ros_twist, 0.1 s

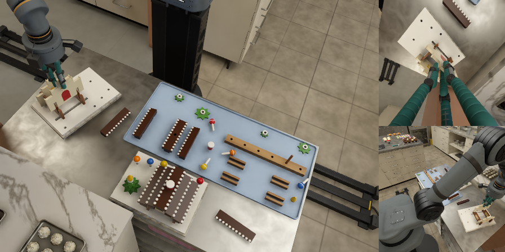R 615 -99 169, 0 0 -100, 29 96 1, 14. Base. Camera 1063 495 1008, -50 -15 -85, -42 90 8

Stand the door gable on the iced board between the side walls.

twist: {linear: {x: -0.005, y: 0.008, z: -0.024}, angular: {x: 0.00, y: 0.00, z: 0.00}}
gripper: {position: 0.009}
cmd_vel: {linear: {x: 0.000, y: 0.000}, angular: {z: 0.00}}
